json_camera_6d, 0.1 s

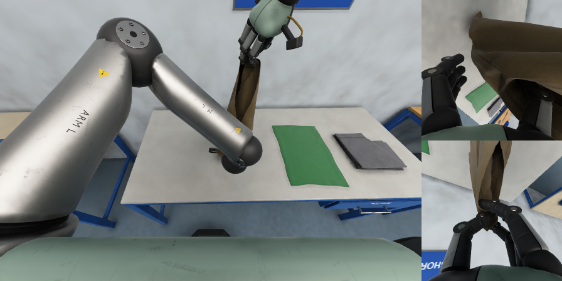R 110 -240 406, -22 27 94, -85 41 -32, 0, tips 0 -2 142, 23 -13 140, 0 11 150, -23 -12 140. L 109 41 624, 17 -6 98, 19 -98 -9, 98, tips 0 59 145, 23 -57 147, 0 -57 147, -23 -57 147. Base. Head 0 52. Camera 1578, 0 -61 -79
{"right": {"position": [0.110, -0.240, 0.406], "rotation": [0.475, 0.869, -0.139, -0.852, 0.415, -0.319], "gripper": 0.000, "thumb": [0.000, -0.002, 0.142], "index": [0.023, -0.013, 0.140], "middle": [0.000, 0.011, 0.150], "ring": [-0.023, -0.012, 0.140]}, "left": {"position": [0.109, 0.041, 0.624], "rotation": [-0.965, -0.206, 0.160, 0.194, -0.977, -0.090], "gripper": 0.098, "thumb": [0.000, 0.059, 0.145], "index": [0.023, -0.057, 0.147], "middle": [0.000, -0.057, 0.147], "ring": [-0.023, -0.057, 0.147]}, "base": [0.000, 0.000, 0.000], "head": [0.000, 0.906]}

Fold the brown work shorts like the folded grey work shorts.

{"right": {"position": [0.110, -0.240, 0.405], "rotation": [0.476, 0.868, -0.139, -0.852, 0.416, -0.317], "gripper": 0.000, "thumb": [0.000, 0.018, 0.128], "index": [0.023, -0.014, 0.139], "middle": [0.000, -0.015, 0.137], "ring": [-0.023, -0.014, 0.139]}, "left": {"position": [0.107, 0.040, 0.623], "rotation": [-0.961, -0.222, 0.167, 0.213, -0.974, -0.072], "gripper": 0.097, "thumb": [0.000, 0.057, 0.145], "index": [0.023, -0.056, 0.147], "middle": [0.000, -0.056, 0.147], "ring": [-0.023, -0.057, 0.147]}, "base": [0.000, 0.000, 0.000], "head": [0.002, 0.905]}
